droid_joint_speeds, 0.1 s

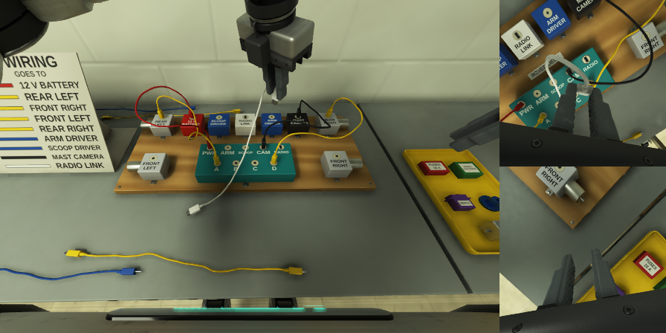R joints 88 93 -76 111 -75 87 143, 363 -395 201, 16 26 -95, 84 -54 0, 21. L joints 104 10 -87 85 97 -85 30, 457 -52 246, 16 -17 -97, -72 -69 0, 16. Torso joints 446. Base. Head 0 53. Camera 114 0 450, 60 0 -80, 0 -100 0

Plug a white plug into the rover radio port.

[0.00, 0.00, 0.00, 0.00, 0.00, 0.01, 0.00, 0.81, -0.17, 0.30, 0.05, -0.40, 0.04, 0.31, -1.34, 1.00, -0.002, 0.000, 0.000, 0.00, 0.00, 0.00]
